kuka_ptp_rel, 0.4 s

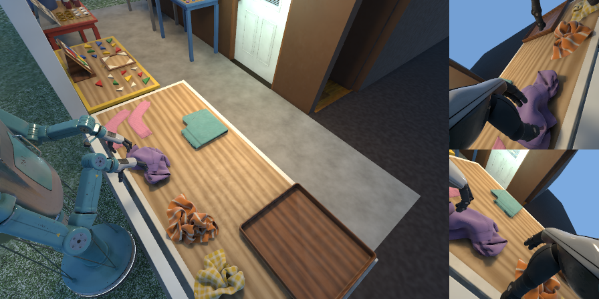R joints 18 20 -38 120 2 -92 43, 415 -126 1044, 0 0 -100, 100 0 0, 96, tips 15 -12 123, 21 106 124, 4 106 125. L joints 13 15 -30 106 15 -72 8, 429 102 979, -1 1 -100, -90 44 1, 52, tips 15 -15 124, 21 -81 126, 4 -83 125. Torso joints 501. Base. Camera 368 -845 1970, 41 49 -77, 80 -60 4

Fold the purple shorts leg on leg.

R: PTP_REL {A1 -0.03, A2 0.02, A3 0.00, A4 0.07, A5 -0.02, A6 -0.02, A7 0.01}
L: PTP_REL {A1 2.38, A2 -1.03, A3 -2.88, A4 -11.59, A5 4.48, A6 9.82, A7 -7.40}
L: GRIP(49.7)
L: SET_thumb({thumb_x 0.0, thumb_y -3.3, thumb_z 0.0})
L: SET_index({index_x 0.0, index_y 3.1, index_z 0.0})
L: SET_middle({middle_x 0.0, middle_y 3.2, middle_z -0.2})
